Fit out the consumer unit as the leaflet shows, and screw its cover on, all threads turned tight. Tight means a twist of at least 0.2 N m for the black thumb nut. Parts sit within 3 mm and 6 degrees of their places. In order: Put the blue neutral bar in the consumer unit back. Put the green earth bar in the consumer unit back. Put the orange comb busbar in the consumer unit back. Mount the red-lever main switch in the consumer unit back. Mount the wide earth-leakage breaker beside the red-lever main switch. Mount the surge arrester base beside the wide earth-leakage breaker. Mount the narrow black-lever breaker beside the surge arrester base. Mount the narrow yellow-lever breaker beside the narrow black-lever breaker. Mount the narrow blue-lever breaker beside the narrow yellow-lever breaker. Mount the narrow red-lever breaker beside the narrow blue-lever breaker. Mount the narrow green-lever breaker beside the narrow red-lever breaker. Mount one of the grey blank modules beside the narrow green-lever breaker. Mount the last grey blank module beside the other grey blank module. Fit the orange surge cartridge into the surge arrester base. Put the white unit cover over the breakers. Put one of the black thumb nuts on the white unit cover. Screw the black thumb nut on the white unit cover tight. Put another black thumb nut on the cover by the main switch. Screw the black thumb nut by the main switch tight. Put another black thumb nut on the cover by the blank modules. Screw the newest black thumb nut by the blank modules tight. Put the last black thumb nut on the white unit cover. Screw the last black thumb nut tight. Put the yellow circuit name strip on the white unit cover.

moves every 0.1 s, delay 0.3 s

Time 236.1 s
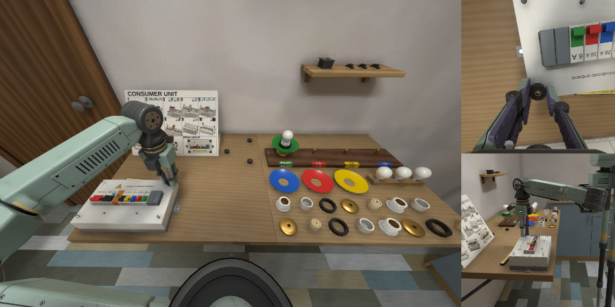C542 R447607334499600500402499522024e413560252 E500542

R500501500500508500500
R500501500500515500500
R500501500500519500500
R500501500500518500500
R500501500500512500500
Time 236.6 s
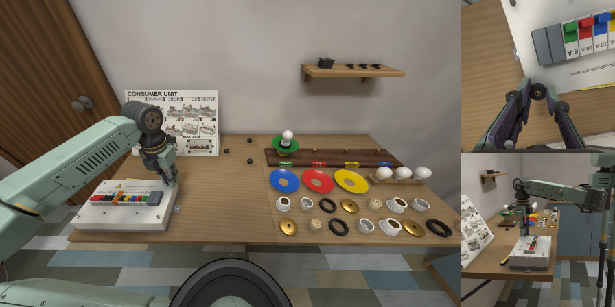C542 R447607334499600500405499532024e413561252 E500542

hold
hold
R500501500500511500500e502489498
R501501500500521500500e502487497
R501500500500525500500
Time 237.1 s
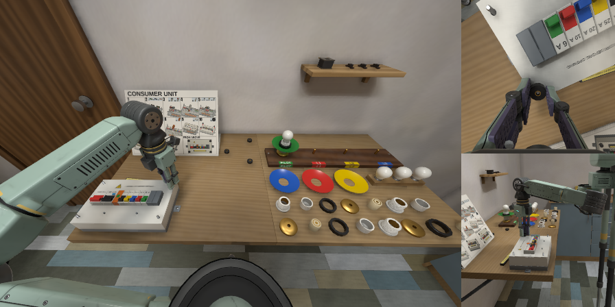C542 R447607334499600500412499547024e413563252 E500542

R500500500500524500500
R500500500500516500500
hold
hold
R501500500500511500500
